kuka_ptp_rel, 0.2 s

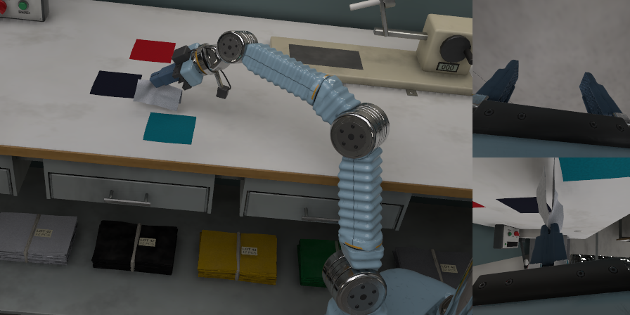R joints 33 -12 -42 75 9 44 -41, 152 -783 936, 40 -70 -59, 78 60 -19, 2. L joints -28 13 -4 59 -19 115 17, 424 202 956, 0 0 -100, 0 100 0, 94. Torso joints 250. Camera 981 214 1768, -59 -51 -63, -72 69 11

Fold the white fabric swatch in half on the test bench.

R: PTP_REL {A1 4.91, A2 -5.98, A3 4.08, A4 6.43, A5 -5.95, A6 -3.12, A7 2.52}
R: GRIP(2.4)
